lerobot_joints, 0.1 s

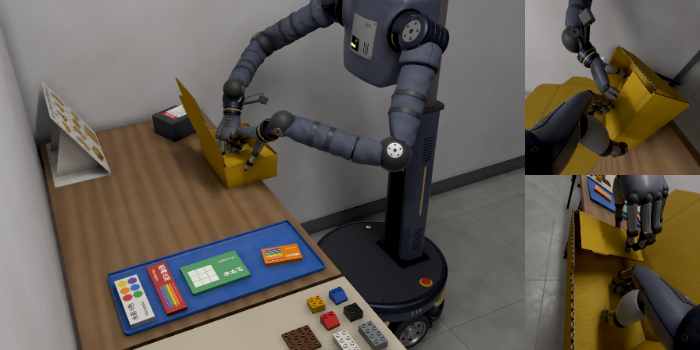R joints 49 41 -72 95 62 -46 -5, 523 -105 818, 0 0 -100, 58 82 0, 40, tips 15 20 125, 21 74 125, 4 75 126, -12 74 121, -27 77 109. L joints 33 27 -44 99 61 -52 -59, 549 24 884, 48 -17 -86, 2 98 -18, 70, tips 15 -5 125, 21 -90 126, 4 -90 125, -13 -92 121, -28 -93 108. Torso joints 727. Base. Camera 1060 1442 1733, -32 -79 -52, -91 40 -5
{"right_j1.pos": 49.1, "right_j2.pos": 41.1, "right_j3.pos": -71.7, "right_j4.pos": 95.3, "right_j5.pos": 62.2, "right_j6.pos": -46.1, "right_j7.pos": -4.7, "right_grip.pos": 42, "right_thumb_x.pos": 14.7, "right_thumb_y.pos": 19.5, "right_thumb_z.pos": 124.8, "right_index_x.pos": 21.1, "right_index_y.pos": 74.3, "right_index_z.pos": 125.4, "right_middle_x.pos": 3.6, "right_middle_y.pos": 75.1, "right_middle_z.pos": 125.5, "right_ring_x.pos": -12.4, "right_ring_y.pos": 74.5, "right_ring_z.pos": 121.5, "right_little_x.pos": -27.0, "right_little_y.pos": 77.0, "right_little_z.pos": 108.8, "left_j1.pos": 32.7, "left_j2.pos": 27.3, "left_j3.pos": -44.3, "left_j4.pos": 98.6, "left_j5.pos": 61.2, "left_j6.pos": -51.6, "left_j7.pos": -59.0, "left_grip.pos": 73, "left_thumb_x.pos": 15.4, "left_thumb_y.pos": -5.0, "left_thumb_z.pos": 124.9, "left_index_x.pos": 21.0, "left_index_y.pos": -89.9, "left_index_z.pos": 125.6, "left_middle_x.pos": 4.2, "left_middle_y.pos": -90.0, "left_middle_z.pos": 125.3, "left_ring_x.pos": -12.7, "left_ring_y.pos": -91.7, "left_ring_z.pos": 121.3, "left_little_x.pos": -27.7, "left_little_y.pos": -93.3, "left_little_z.pos": 107.7, "t1.pos": 727.1, "forward.pos": 0.0, "left.pos": 0.0, "turn_left.pos": 0.0}

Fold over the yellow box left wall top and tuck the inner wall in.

{"right_j1.pos": 48.5, "right_j2.pos": 40.8, "right_j3.pos": -72.0, "right_j4.pos": 94.3, "right_j5.pos": 62.4, "right_j6.pos": -45.4, "right_j7.pos": -5.5, "right_grip.pos": 40, "right_thumb_x.pos": 14.7, "right_thumb_y.pos": 21.5, "right_thumb_z.pos": 123.9, "right_index_x.pos": 21.1, "right_index_y.pos": 74.7, "right_index_z.pos": 125.3, "right_middle_x.pos": 3.6, "right_middle_y.pos": 73.9, "right_middle_z.pos": 125.7, "right_ring_x.pos": -12.4, "right_ring_y.pos": 74.6, "right_ring_z.pos": 121.4, "right_little_x.pos": -27.1, "right_little_y.pos": 77.1, "right_little_z.pos": 108.8, "left_j1.pos": 32.3, "left_j2.pos": 26.5, "left_j3.pos": -47.4, "left_j4.pos": 100.2, "left_j5.pos": 49.1, "left_j6.pos": -51.4, "left_j7.pos": -56.4, "left_grip.pos": 75, "left_thumb_x.pos": 14.9, "left_thumb_y.pos": -2.3, "left_thumb_z.pos": 124.4, "left_index_x.pos": 21.1, "left_index_y.pos": -92.0, "left_index_z.pos": 125.3, "left_middle_x.pos": 4.2, "left_middle_y.pos": -91.8, "left_middle_z.pos": 125.3, "left_ring_x.pos": -12.8, "left_ring_y.pos": -91.5, "left_ring_z.pos": 121.3, "left_little_x.pos": -27.6, "left_little_y.pos": -93.3, "left_little_z.pos": 107.9, "t1.pos": 726.6, "forward.pos": 0.0, "left.pos": 0.0, "turn_left.pos": 0.0}
